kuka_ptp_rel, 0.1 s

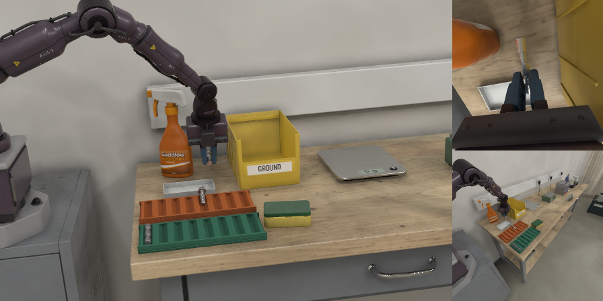R joints 6 62 27 79 -14 40 -71, 486 138 67, 1 26 -97, 100 -4 0, 11. Camera 397 -1307 547, 9 95 -31, 99 -11 -7

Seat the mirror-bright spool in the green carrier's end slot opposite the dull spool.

PTP_REL {A1 1.59, A2 -0.24, A3 0.17, A4 0.67, A5 -0.08, A6 -0.02, A7 -1.24}
GRIP(0.0)
